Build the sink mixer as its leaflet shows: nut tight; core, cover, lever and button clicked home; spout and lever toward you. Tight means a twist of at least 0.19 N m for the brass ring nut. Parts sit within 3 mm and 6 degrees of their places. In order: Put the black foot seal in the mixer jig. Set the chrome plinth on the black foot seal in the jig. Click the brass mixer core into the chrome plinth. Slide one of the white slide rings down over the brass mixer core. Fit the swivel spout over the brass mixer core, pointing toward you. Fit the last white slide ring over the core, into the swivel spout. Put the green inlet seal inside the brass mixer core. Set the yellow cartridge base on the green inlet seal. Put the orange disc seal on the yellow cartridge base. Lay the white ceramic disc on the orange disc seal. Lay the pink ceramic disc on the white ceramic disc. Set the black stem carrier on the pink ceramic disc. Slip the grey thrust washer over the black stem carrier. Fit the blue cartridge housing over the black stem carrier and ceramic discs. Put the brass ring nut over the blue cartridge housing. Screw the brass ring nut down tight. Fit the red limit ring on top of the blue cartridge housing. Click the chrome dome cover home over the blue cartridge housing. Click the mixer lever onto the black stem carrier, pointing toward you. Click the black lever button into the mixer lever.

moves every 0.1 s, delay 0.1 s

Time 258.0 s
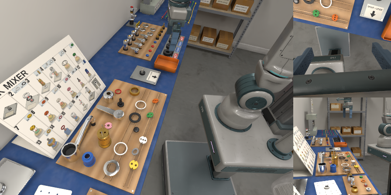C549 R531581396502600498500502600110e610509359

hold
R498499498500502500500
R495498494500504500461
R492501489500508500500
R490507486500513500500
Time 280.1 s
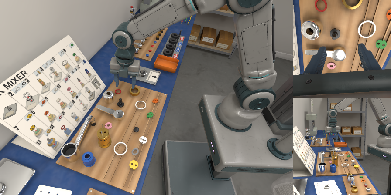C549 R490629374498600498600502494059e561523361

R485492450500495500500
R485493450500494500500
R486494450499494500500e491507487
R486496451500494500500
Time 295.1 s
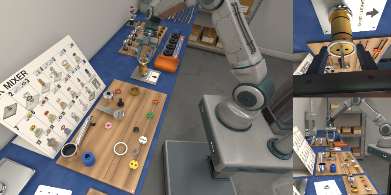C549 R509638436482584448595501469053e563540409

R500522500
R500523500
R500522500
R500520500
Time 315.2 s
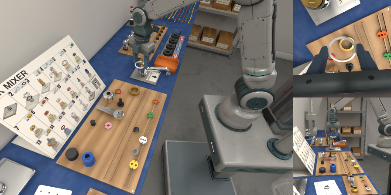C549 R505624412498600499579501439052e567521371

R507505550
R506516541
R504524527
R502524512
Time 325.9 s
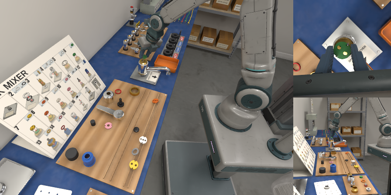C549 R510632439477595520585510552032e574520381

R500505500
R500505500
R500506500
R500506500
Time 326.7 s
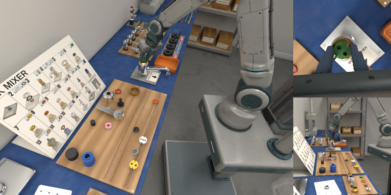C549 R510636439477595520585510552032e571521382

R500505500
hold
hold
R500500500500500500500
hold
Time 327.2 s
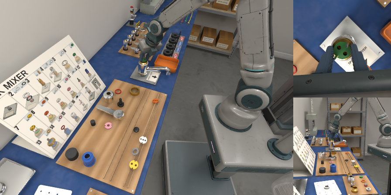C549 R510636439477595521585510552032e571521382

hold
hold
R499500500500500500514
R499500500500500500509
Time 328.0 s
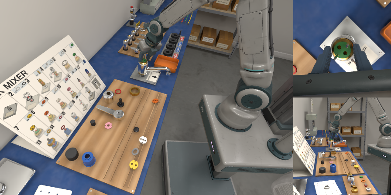C549 R510637439477595521585510552041e571521382

hold
R500493500499500500500
R500484499
R500472492
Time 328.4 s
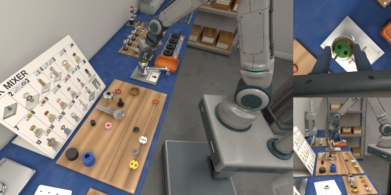C549 R510633439477595520585510552041e573520381

R501465482499502499507
R500471466498506498500
R499483453498509497500
R499493445497510497500
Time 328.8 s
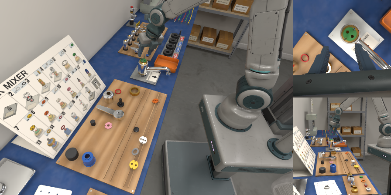C549 R510622428479596519588510546048e578516374

R500498444497510497500
R501501445497510497500
R499503444497510498500
R499505444496510498500
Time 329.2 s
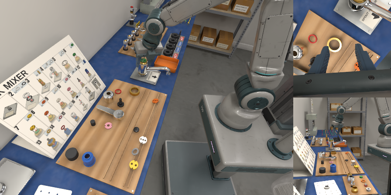C549 R509622404486597518594507532048e581514364

R500505444496510498500
R500506445496510498500
R500508445496510498500
R499509444496510498500
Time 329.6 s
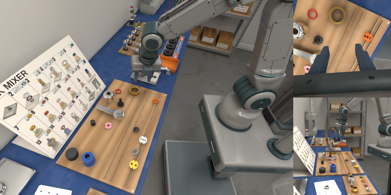C549 R508624379491599515598506517048e581514358

R499509444496510498500
R499511444496510499500
R498512445496510499500
R498513445495510499500
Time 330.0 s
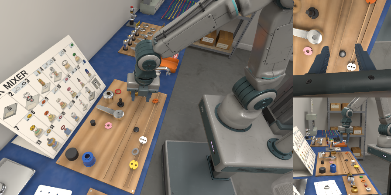C549 R507629352496599510600505500048e576516350

R499514446495510499500
R500515446496509499500
R499515446496509500500
R498518447496510500500
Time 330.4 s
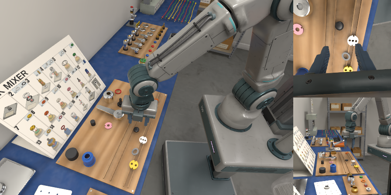C549 R506634331498600505599503487048e571519344

R499521449496510500500e483513481
R499525452496509500500
R498527458496508500500
R498526470497505500500
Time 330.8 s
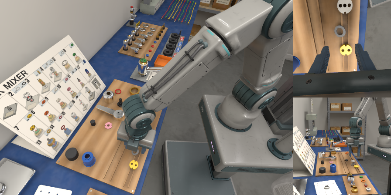C549 R505644309498600500596502473048e564524335

R499522483
R500515494
R500510499
hold
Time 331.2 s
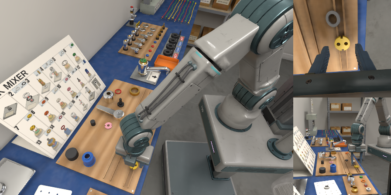C549 R504652302498600498595501470048e559530329

hold
hold
R501506501
R501511501500501500500
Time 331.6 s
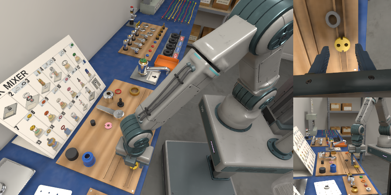C549 R504653302498600498595501470048e558530329

R501512501
R501509500
R501507500
R500504500
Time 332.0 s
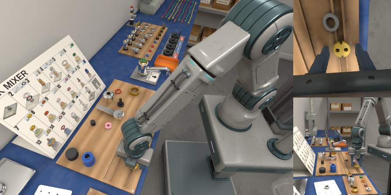C549 R505658303498600498595501469048e556532328

R500502500
hold
hold
R500500500500500500478
hold
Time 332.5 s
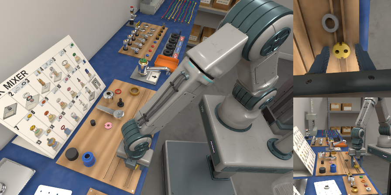C549 R505659303498600498595501469048e555533328

hold
hold
R499498500
R500491501500500500493
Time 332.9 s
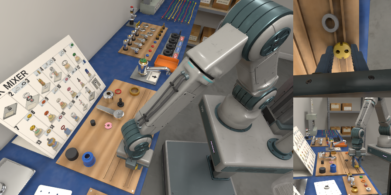C549 R505659303498600498595501469032e555533328

R500483504
R500476516500500500504
R500473529
R500473540
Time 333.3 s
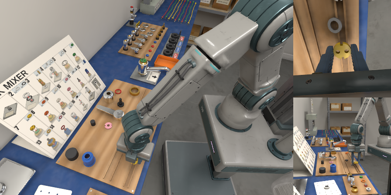C549 R505651307498600498595502469032e559529330

R500475546
R501479550
R501481551
R501482551
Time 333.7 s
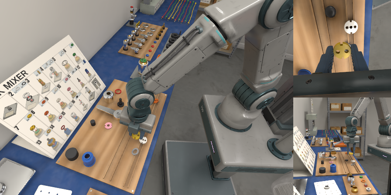C549 R505641327498600498595501469032e566522341

R501483551
R500485552
R500486553
R501486553
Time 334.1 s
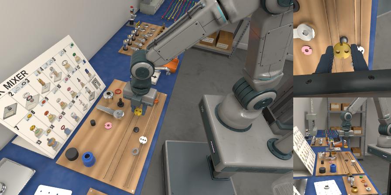C549 R506634349498600498595501469032e571518351

R501486553
R501487553
R502489553
R502489553
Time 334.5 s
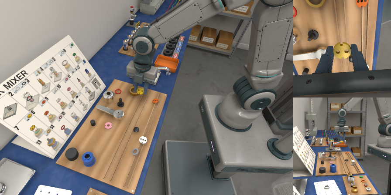C549 R507628372498600498595501469032e574516358

R502489554
R501491554
R501493554
R500493554e493505521
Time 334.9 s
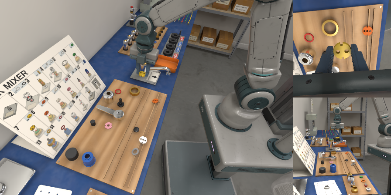C549 R509623398498600498595501469032e573517367

R500493554
R500495555
R500498554
R501501551
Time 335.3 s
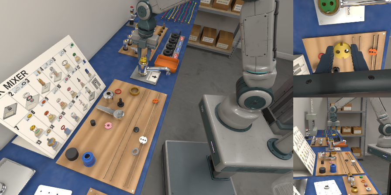C549 R509621419498600498595501469032e570520374

R502505546
R502510532
R500513518
R499511507
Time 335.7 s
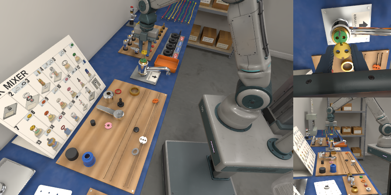C549 R510624436498600498595501469032e565525383

R500508502
hold
R500502499
hold
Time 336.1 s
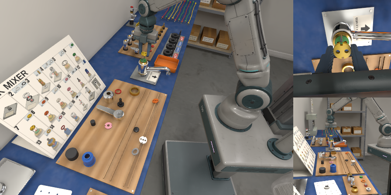C549 R510627437498600498595501469032e563526384

hold
hold
R500502500500500501500
R500504499500500502500
R500505499
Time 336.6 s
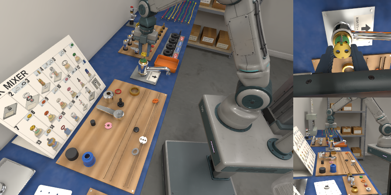C549 R510628437497600498595502469032e563526384

R500505500
R500505500
R500505500
R500506500
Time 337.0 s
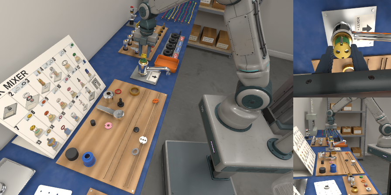C549 R510630437496600498595503469032e563526385

R499506499
R499505500
R500505500
R500506500
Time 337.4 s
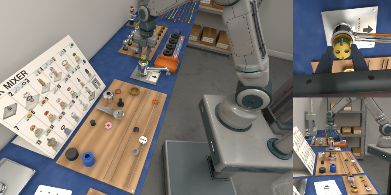C549 R510633437496600498595503469032e562527385

R500506500
R500505500
R500505500
R500505500
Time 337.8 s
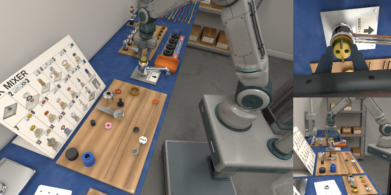C549 R510635437496600498595503469032e561528386

R500504500
hold
hold
R500501500500500500515
R500501500500500500510
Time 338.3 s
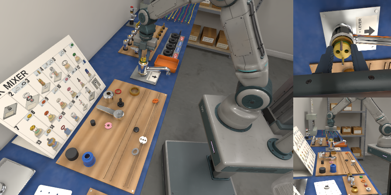C549 R510636437496600498595503469032e561529386

hold
hold
R500495499
R501487499
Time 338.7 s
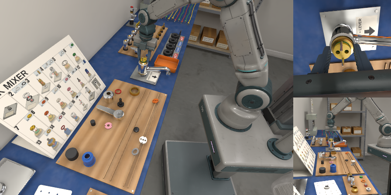C549 R510637437496600498595503469042e561529386

R503479494500497500500
R506474484499492499500
R510479473499487497506
R513491465500484496500
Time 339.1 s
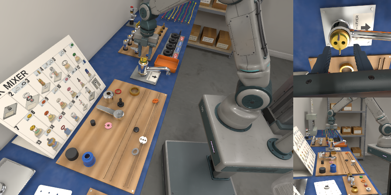C549 R511629434497600497597503474042e565525383

R513502462500483496500
R513508462500482496500
R514512463500482496500
R513515463500482496500
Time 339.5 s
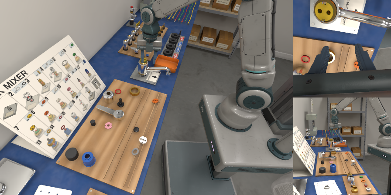C549 R517628418503600497600497499048e571520376

R513517463500482496500
R513518464501482496500
R513520464501482496500
R512523465501483496500
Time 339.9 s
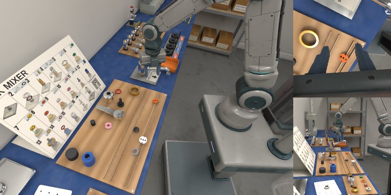C549 R522635403509600500596491526048e572518371

R511525467502483497500
R510527470502484497500
R509526476501487497500
R505522486500493499500
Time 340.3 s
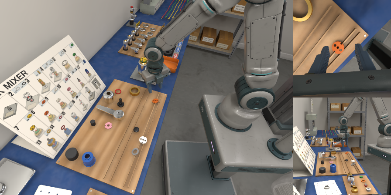C549 R527645389514599505586486549048e569519366

R503516494500497500500
R502511498
R500506499
R500503500
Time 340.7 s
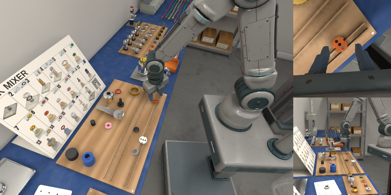C549 R528653385514599507582484555048e564522365

hold
hold
hold
R499505500
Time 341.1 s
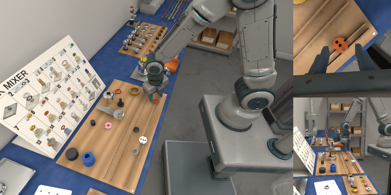C549 R528654385514599507582484555048e564522365

R499510501
R499512501
R500510500
R500507500
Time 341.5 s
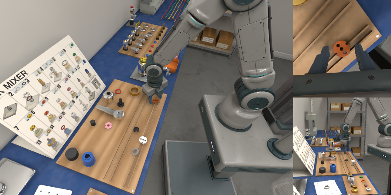C549 R528658386514599507582484555048e561524366

R500504500
R500502500
hold
R501500500500500500478
